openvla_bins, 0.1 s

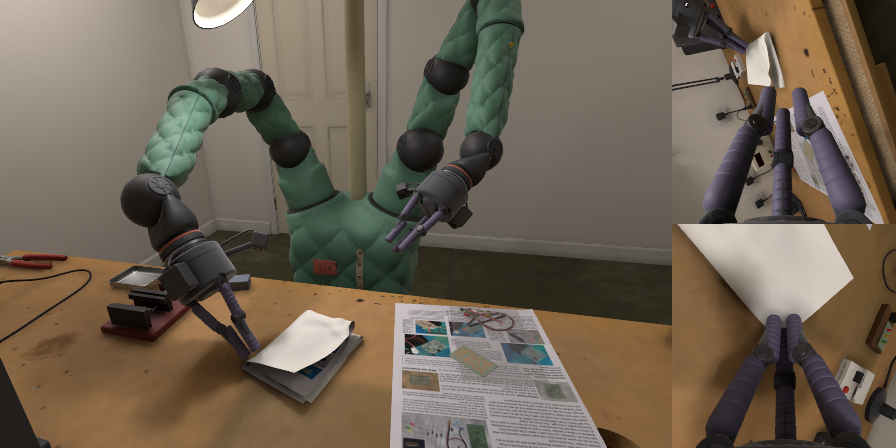R -117 163 508, 59 80 -10, 58 -50 -64, 7. L 108 33 655, -68 70 -24, 19 48 85, 18. Camera 1120, -4 -93 -36

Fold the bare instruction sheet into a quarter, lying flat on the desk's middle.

128 131 129 128 128 128 21 128 128 128 128 128 128 46
